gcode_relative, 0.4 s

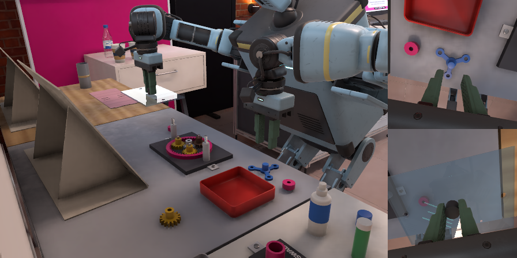R 481 -241 127, 0 0 -100, 2 -100 0, 21. L 399 209 83, 0 0 -100, 3 -100 0, 30. Base. Camera 912 724 413, -48 -79 -38, -84 54 -4

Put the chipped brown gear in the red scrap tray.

T1 G91 G1 X0.0 Y0.0 Z0.0 A0.0 B0.0 C0.0 S9.7
T2 G91 G1 X23.7 Y-71.6 Z25.2
